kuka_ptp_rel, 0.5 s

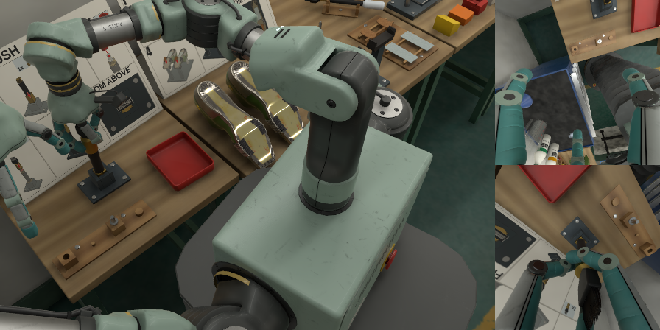R joints 98 11 -90 74 -122 114 113, 562 -18 139, 1 0 -100, -7 100 0, 18, tips 0 -8 141, 12 -17 136, 6 22 140. L joints 126 40 -89 104 -106 133 -70, 412 191 336, 0 0 -100, 0 -100 0, 142, tips 0 82 147, 71 -41 147, -71 -41 147. Torso joints 336. Base. Camera -93 349 895, 36 -51 -78, -83 -56 -1

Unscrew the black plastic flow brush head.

R: PTP_REL {A1 -0.09, A2 -0.36, A3 -0.20, A4 -1.03, A5 0.02, A6 -0.13, A7 -0.63}
R: GRIP(124.7)
R: SET_thumb({thumb_x 0.0, thumb_y -90.1, thumb_z 19.3})
R: SET_index({index_x 89.6, index_y 44.8, index_z 29.2})
R: SET_middle({middle_x -86.6, middle_y 54.7, middle_z 31.2})
L: PTP_REL {A1 -0.21, A2 -0.32, A3 -0.35, A4 -0.71, A5 -0.19, A6 -0.10, A7 -0.47}
SET_base({forward -0.4, left 0.0, turn_left 0.02})
